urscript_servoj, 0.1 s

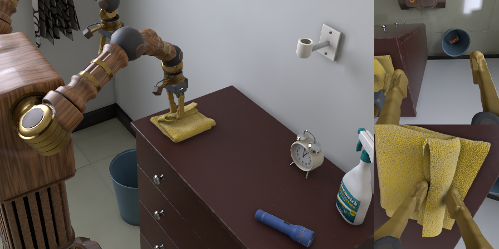R joints 118 -15 19 66 -25 -59 38, 546 -70 896, -1 -21 -98, 2 98 -21, 30. L joints 138 29 51 110 -54 -68 72, 418 144 1046, 0 -1 -100, -23 97 -1, 100. Torso joints 380. Camera -230 -1236 1943, 45 64 -62, 83 -56 3
servoj([2.0612, -0.2584, 0.3339, 1.1502, -0.4393, -1.0256, 0.6624]) # right
rq_move(179) # right
servoj([2.4060, 0.5119, 0.8831, 1.9228, -0.9417, -1.1893, 1.2642]) # left
rq_move(1) # left
set_torso([0.380])

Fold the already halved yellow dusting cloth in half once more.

servoj([2.0758, -0.2600, 0.3416, 1.1457, -0.4340, -1.0419, 0.6593]) # right
